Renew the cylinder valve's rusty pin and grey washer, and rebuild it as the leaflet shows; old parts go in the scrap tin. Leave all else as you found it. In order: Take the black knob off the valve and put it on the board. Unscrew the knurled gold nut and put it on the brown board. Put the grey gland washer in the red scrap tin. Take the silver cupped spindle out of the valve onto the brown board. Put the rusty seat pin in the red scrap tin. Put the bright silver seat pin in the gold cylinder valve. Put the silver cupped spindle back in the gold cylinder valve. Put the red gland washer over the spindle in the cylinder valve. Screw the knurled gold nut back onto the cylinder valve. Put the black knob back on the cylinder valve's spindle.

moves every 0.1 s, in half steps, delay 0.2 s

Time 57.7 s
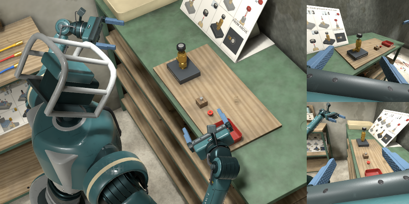C548 R501809499476519595591470529110e485861420 L432814615597509475474514404110e347856578

hold
B498498497
B492491488
B484483475
B476475464
B471471459
B470470456
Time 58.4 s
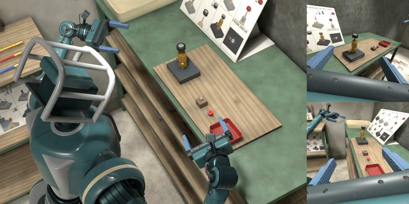C548 R500809485481519596592470524110e480861407 L439814605595508469468514406110e351856573

B471472458
B475475463
B482481473
B490489484
hold
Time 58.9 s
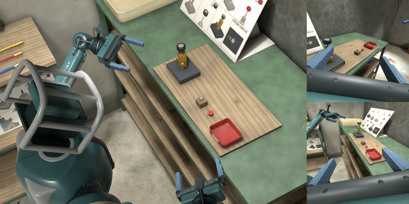C548 R494809452495519598595470511110e463861378 L450813579590509456456515412110e359856560

hold
hold
hold
hold
hold
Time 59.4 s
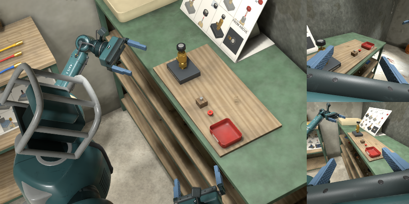C548 R494809451496519598595470510110e462861376 L451814578589509456455514412110e360856560

hold
R500490500e500490500 L500490500e500490500
R500474500e500474500 L500474500e500474500
R500458500e502458499 L500456500e501458502
R500448500e506452499 L500448500e500452504
R500448500e506450499 L500448500e500452504
R500454500e502454499 L500454500e501456502
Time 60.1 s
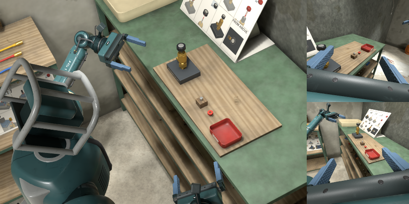C548 R494801451496519598595470510110e463853376 L451806578589509456455514412110e360848560

R500464500e494460501 L500464500e500460496
R500480500e489474500 L500480500e499474492
hold
hold
hold
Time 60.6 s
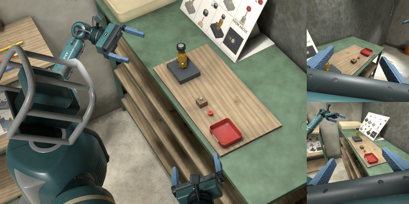C548 R494793451496520598595470510110e462845376 L451798578589508456455514412110e360840559

hold
L513502505499490507474
L527506512496478515500
L535510515495472519500
L536510517494470520500
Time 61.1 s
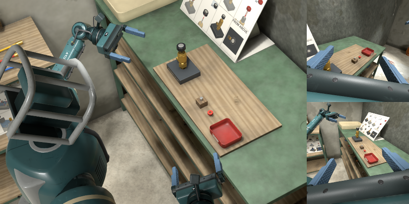C548 R494793451496519598595470510110e462845376 L454799579592513462461511409101e358839560

L536510517494468522500
L534510518494468522500
L534508518495470519500
L533510516495470519500
L533510516494470520500
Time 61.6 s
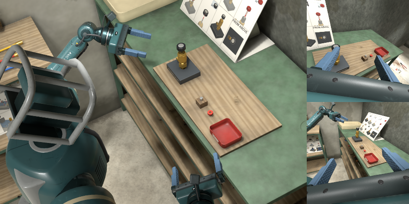C548 R494793451496519598595470510110e462845376 L463802583595529487486501401084e355831566

L533510516494470522500
L533510516494470522500
L533510516494468520500
L532510514494468520500
L532510514494470520500
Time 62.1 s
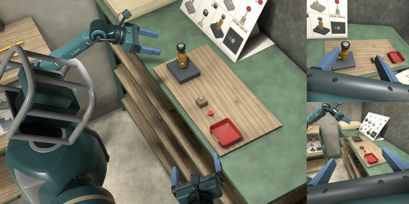C548 R494793451496519598595470510110e462845376 L472804588588547511514496401084e358816577

L528512514494470520500e526374543
L524514516495472519500e523338533
L521516517495470519500e534308518
L518518521494470520500
L519524513494472520500
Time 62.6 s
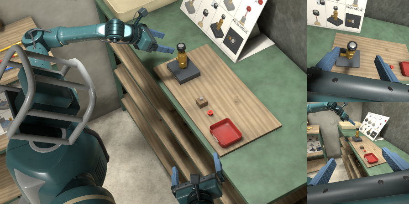C548 R494793451496519598595470510110e462845376 L479807592572562531541497409084e365779587

L516522512495474518500
L508516508497484512500
L502506504498494505500
hold
L500498500
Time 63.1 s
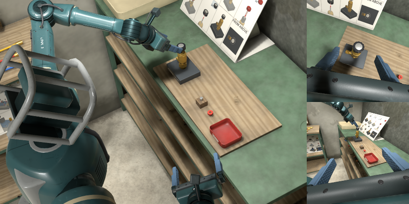C548 R494793451496519598595470510110e462845376 L482812595557572540557500418084e378758584

hold
L499498503
L495498509502498499500
L488496518502494499500
L479492527502492499500
L471492534502490499500e470520502
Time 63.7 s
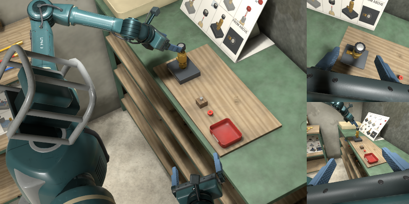C548 R494793451496519598595470510110e462845376 L481811596557571541558500419084e377758585

L467494539503490497500e466524502
L464496542503488497500e464532503
L461498541502488499500e462542504
L461504537500488500500e469550503
L467510530497490499500
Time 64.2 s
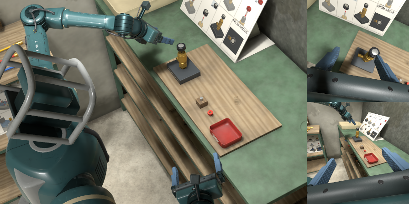C548 R494793451496519598595470510110e462845376 L472810606554569547566500425084e368766585

L477514521497492499500
L485518511496494500500e493562505
L496518500496498502500e504564505
L510518487496502502500e514568507
L520518480496504502500e524564505
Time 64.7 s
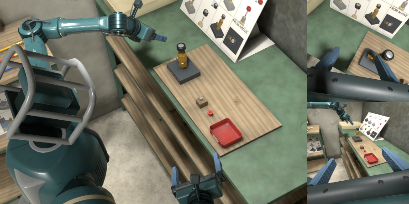C548 R494793451496519598595470510110e462845376 L467813611552571548570498429084e364783586

L529510472498508501500e537560504
L536508467498510501500e543552503
L540500463500512500500e545542502
L540494463503512501500e545532502
L539492463503512501500e542524501
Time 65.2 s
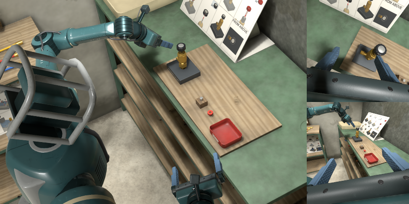C548 R494793451496519598595470510110e462845376 L474816604554572543565497424084e373797587

L534490468503510501500e538516501
L527490473503508501500e533510501
L521492478503506501500e524508500
L513494485502506499500
L506498493
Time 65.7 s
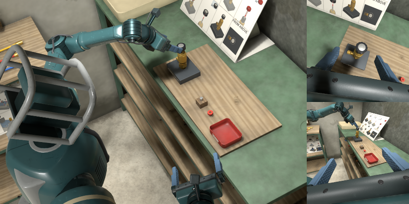C548 R494793451496519598595470510110e462845376 L482814596557572540558500419084e383801587

hold
hold
hold
L503502503500500500469
L512512512
L524522520500498500500
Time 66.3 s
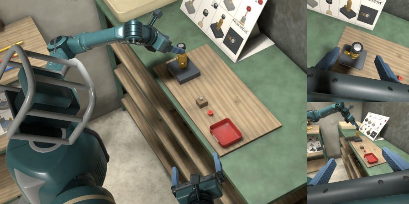C548 R494793451496519598595470510110e462845376 L483813595558571540557500418083e383802587

L528528525
L527524521500500500500
L519518513
L511508506500500500460
L503504503500500500460
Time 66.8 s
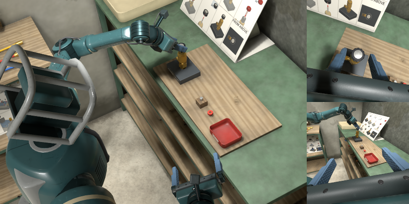C548 R494793451496519598595470510110e462845376 L489819600557572540557500418053e388806586

L500502500500500500460
L500502500500500500460
hold
hold
hold
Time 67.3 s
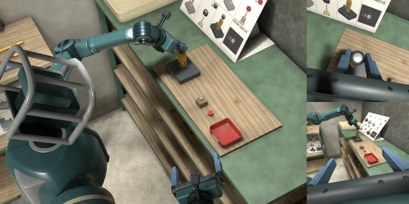C548 R494793451496519598595470510110e462845376 L490820600557572540557500418033e388806586

hold
L500482500
L499466494
L503470462500502500500
L506498425500506500500
L508532409500508500500
L507556412500508500500
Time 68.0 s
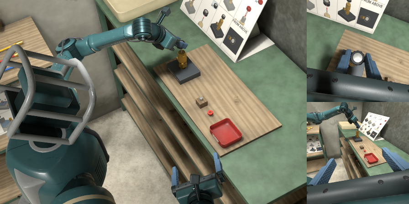C548 R494793451496519598595470510110e462845376 L490815595558572539556500417033e391806586

L506580425500508500500
L505592441500508500500
L502598455498508501500
L503594462498508501500
L502576475500506500500
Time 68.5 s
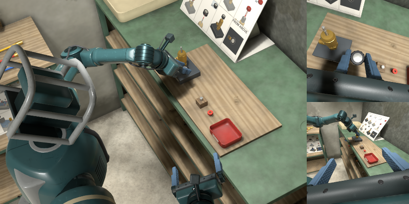C548 R494793451496519598595470510110e462845376 L492833576560572535550500414033e391815583

L500558485
L499542494
L500532496
L499518498
hold
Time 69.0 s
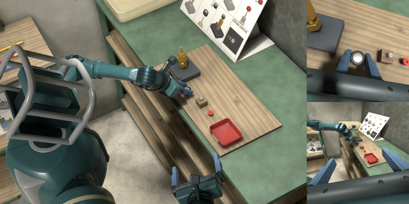C548 R494793451496519598595470510110e462845376 L492850571561572533547500412033e389820580

hold
L501504502500500500514
L501504502500500500512
hold
hold
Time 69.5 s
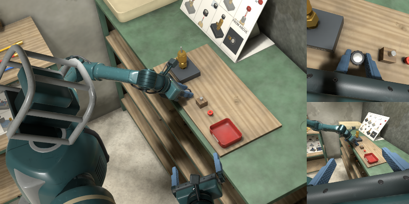C548 R494793451496519598595470510110e462845376 L492851571562571533547500412038e389821580

hold
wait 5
L490480498
L482460495499502503509
L485444505499510512500
L493438518498518521500
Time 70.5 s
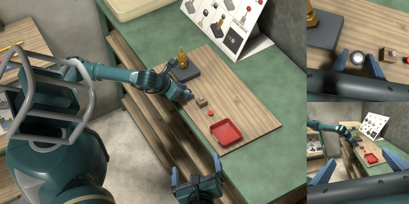C548 R494793451496519598595470510110e462845376 L491849571561572533547500412045e388819581

L498434529496522526500
L499432533495524528500
L500432535495526528500
L500434535497526528500
L501436537498526529500
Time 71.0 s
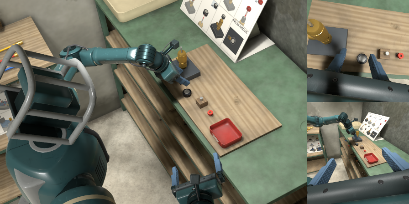C548 R494793451496519598595470510110e462845376 L489832576550584521531505405054e394809585

L500442539498524529500
L501452548497524528500
L501464556497524528500
L501478563496526530500
L501494563498526529500e547452492
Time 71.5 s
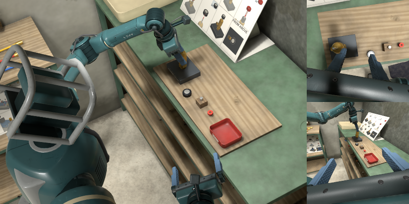C548 R494793451496519598595470510110e462845376 L489818587531595509507507400054e408800584

L499518548498524529500
L495538533499524527500
L495552513497520523500
L495548504499516518500
L496532502500510511500
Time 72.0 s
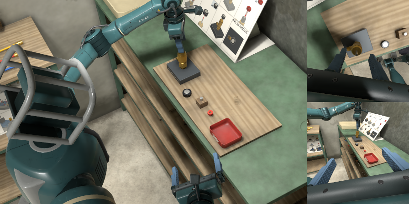C548 R494793451496519598595470510110e462845376 L489820599506600501483502402054e418794581

hold
hold
hold
L497516499
L497532499
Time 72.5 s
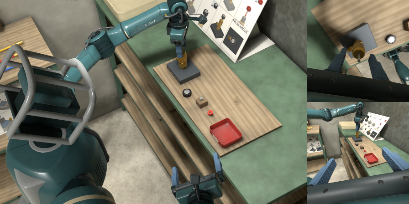C548 R494793451496519598595470510110e462845376 L488826600500600500477500403054e420794581

L497538499
L497534499500500500460
L500526500500500500460
L500516500500500500460
L500508500500500500460
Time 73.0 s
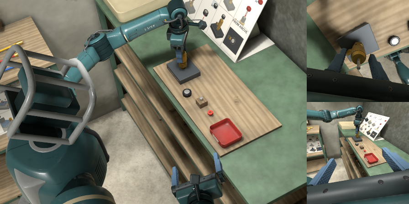C548 R494793451496519598595470510110e462845376 L488833599500600500477500403049e418798581

L500504500500500500464
hold
hold
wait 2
L499502503500458500500
L499502503500416500500
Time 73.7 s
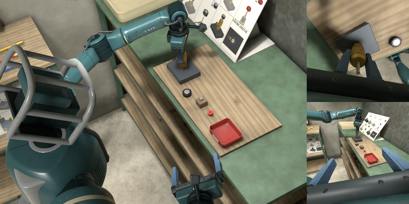C548 R494793451496519598595470510110e462845376 L488835599500600500477500403033e418798581

L501502502500396500500
L501502502500394500500
L502502504500392500500
L502502504500394500500
L500502504500396500500
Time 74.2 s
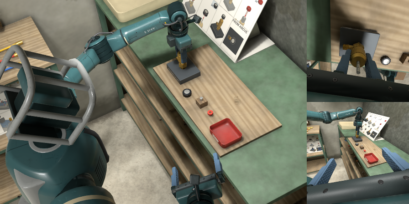C548 R494793450496519598595470510110e462845376 L488835599500600500557500418033e418800580

L501502506500394500500
L501502506501394502500
L499502507501396502500
L499502507501394502500e502500499
L497502508501394502500
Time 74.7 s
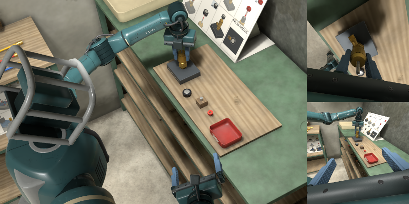C548 R494793450496519598595470510110e462845376 L488835598500600500600500495033e419802579

L496502506501394502500
L496502506501394502500e495496502
L494502507501396502500
L494502507499394503500
L493502505499396503500
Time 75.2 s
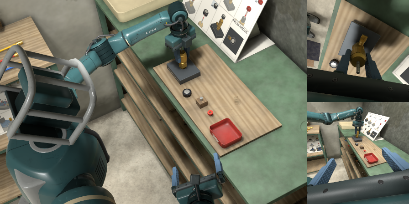C548 R494793450496519598595470510110e462845376 L489834599501600500563500578033e419801580

L493502505499400503500
L493502503498436501500
L493502503498472501514
L493502503498494501508
hold
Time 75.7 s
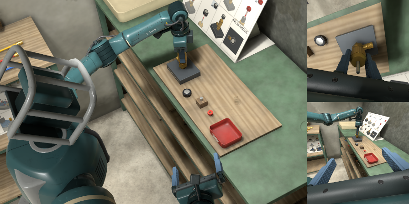C548 R494793451496519598595470510110e462845376 L489834599501600500503500600034e420803579

hold
hold
hold
hold
L500500500500546500500
L500500500500594500500
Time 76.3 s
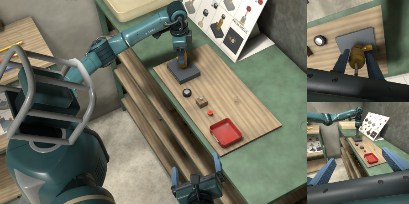C548 R494793451496519598595470510110e462845376 L488835599501600499503501600041e419803579

L500500500500616500500
L500500500500614500500
L499500498500614500500
L500500500500616500500
L500500500499618498500
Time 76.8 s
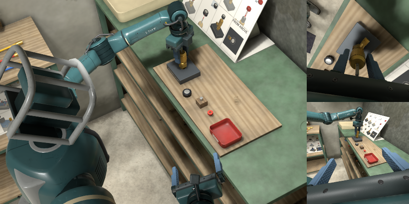C548 R494793451496519598595470510110e462845376 L488835599500600499576501565041e418800580

L500500500499616498500
L500500500500616500500
L500500500500616500500
L500500500500616500500
L500500500499616498500
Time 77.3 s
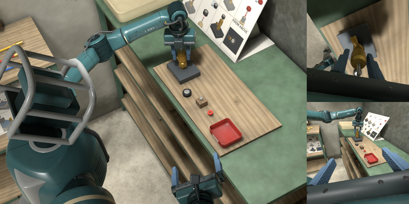C548 R494793451496519598595470510110e462845376 L488835599499600500595501467041e418798581

L500498500499616498500
L498500501500616500500
L500500500500616500500
L500500500500618500500
L500500500499616498500
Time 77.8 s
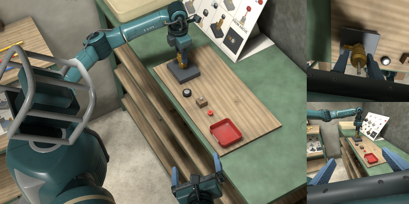C548 R494793451496519598595470510110e462845376 L488835599499600500520500402041e417796582

L500500500500616500500
L500500500500616500500
L502500499500616500500
L500500500500614500500
L500500500500616500500
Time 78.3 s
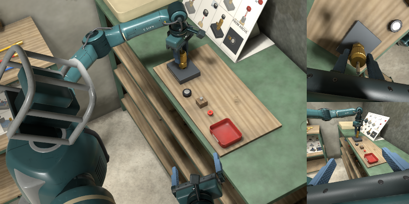C548 R494793451496519598595470510110e462845376 L488835599500600501425500434041e416794582

L500500500498618501500
L500500500498618501500
L500500500500616500500
L501498502499614498500
L500500500500616500500
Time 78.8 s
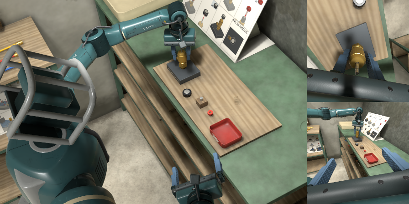C548 R494793451496519598595470510110e462845376 L488835599500600500405500531041e416793583

L500500500500610500500
L500500500500570500500
L500500500
hold
L500500500500500500460
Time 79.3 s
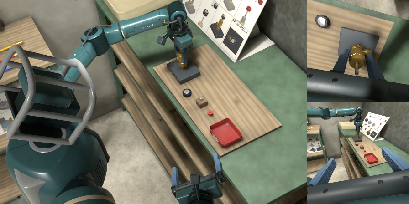C548 R494793451496519598595470510110e462845376 L488835599500600500458500591041e416792583

hold
hold
L499500503
L499500503500492500500
L499500503500452500500
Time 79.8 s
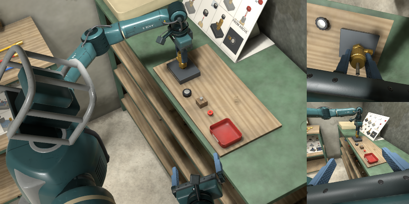C548 R494793451496519598595470510110e462845376 L488835599500600500459500591033e416792583

L499500503500410500500
L499500503500386500500
L497500503500384500500
L497500503500382500500
L497500503501382502500
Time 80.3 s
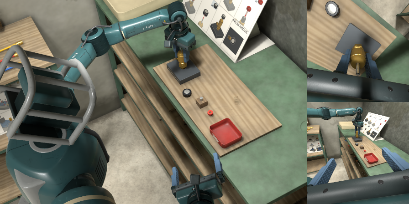C548 R494793451496519598595470510110e462845376 L488835599501600500413501550033e416793583

L497500503501382502500
L497500503500382500500
L497500503500382500500
L497500503501380502500e505512496
L497500503501382502500
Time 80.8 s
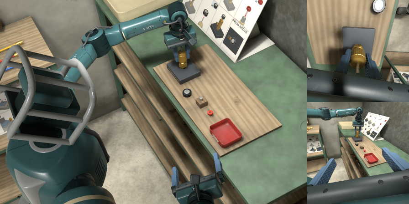C548 R494793451496519598595470510110e462845376 L488835599500600500413501451033e416794582

L497500503500380500500
L495500502500382500500
L496500502501384502500
L496500502501384502500
L496500502500384500500
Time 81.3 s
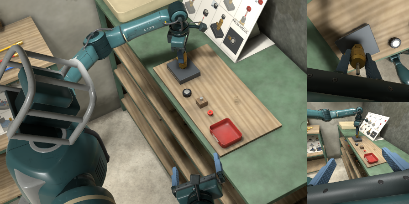C548 R494793451496519598595470510110e462845376 L488835599500600500499500400033e417796582

L496500502500380500500
L496500502500382500500
L496500502499384503500
L496500502498382501500
L496500502500382500500
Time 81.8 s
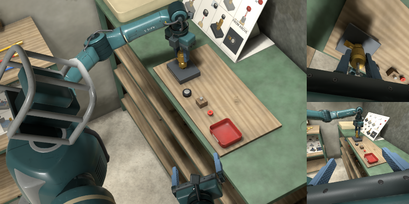C548 R494793451496519598595470510110e462845376 L488834599500600500585500448033e418798581

L496500502501384502500
L496500502501382502500
L496500502501382502500
L498500501501382502500
L498500501501382502500
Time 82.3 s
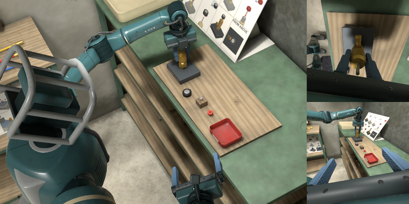C548 R494793451496519598595470510110e462845376 L488834599500600500588500547033e418800580

L498500501500382500500
L498500501500392500500e506516493
L498500501498430501500
L499500503498470501515
L499500503500494500508
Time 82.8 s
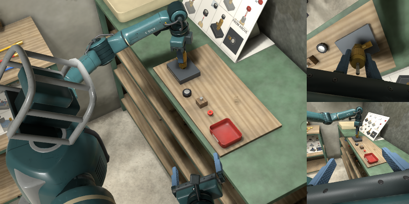C548 R494793451496519598595470510110e462845376 L488834599501600500509500600033e419803579

hold
hold
hold
hold
L499500498498546501500
L499500498500592500500
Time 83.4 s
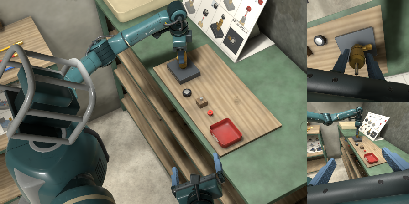C548 R494793451496519598595470510110e462845376 L488834599501600500503500600041e419803579

L500500500500616500500
L500500500500616500500
L500500500500616500500
L500500500500616500500
L500500500500616500500
